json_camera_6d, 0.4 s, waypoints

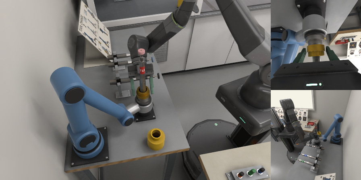R 34 10 791, 11 99 -12, 99 -11 2, 70. Camera 758, -6 -66 -75
{"arm": {"position": [0.034, 0.010, 0.791], "rotation": [-0.003, 0.117, 0.993, 0.994, -0.107, 0.016], "gripper": 0.070}}

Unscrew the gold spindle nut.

{"arm": {"position": [0.031, 0.010, 0.789], "rotation": [0.248, 0.147, 0.957, 0.933, 0.231, -0.277], "gripper": 0.070}}
